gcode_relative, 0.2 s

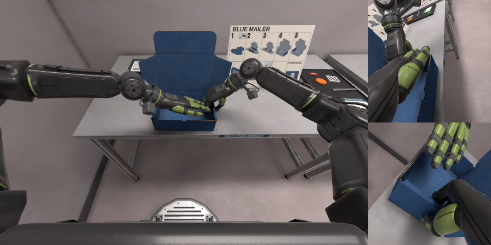R 510 -127 865, 0 2 -100, -2 100 2, 3, tips 16 37 123, 22 55 126, 4 56 123, -12 55 121, -28 54 109. L 404 -2 914, -15 -22 -96, -39 91 -15, 28, tips 55 -104 74, 27 -144 97, 5 -150 106, -17 -145 98, -40 -122 85. Base. Head 0 52. Camera 98 0 1313, 61 0 -79, 0 -100 0

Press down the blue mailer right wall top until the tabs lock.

T1 G91 G1 X0.0 Y0.0 Z0.0 A0.0 B0.0 C0.0 S0.0
T1 M100 (thumb) -1.1 -0.3 0.1
T1 M100 (index) 0.0 0.3 1.5
T1 M100 (middle) 0.6 -0.6 -1.4
T1 M100 (little) 1.1 0.3 -0.2
T2 G91 G1 X-1.9 Y-21.4 Z-5.7 A-3.1 B0.5 C2.2 S27.3
T2 M100 (middle) 0.0 -3.5 -4.4
